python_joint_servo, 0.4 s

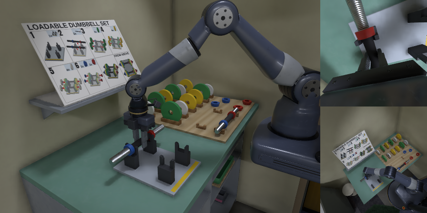R joints -34 58 65 0 57 124, 516 306 79, 0 0 -100, -100 0 0, 25. Torso joints 550. Base. Camera 29 863 517, 53 -76 -37, -83 -56 -3
arm.servo_j([-0.595, 1.016, 1.136, -0.001, 0.993, 2.170])
arm.gripper.move(0.025)
torso.move(0.550)
base.move(0.000, 0.000, 0.000)

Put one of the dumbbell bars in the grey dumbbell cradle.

arm.servo_j([-0.594, 1.016, 1.138, 0.000, 0.990, 2.169])
arm.gripper.move(0.046)
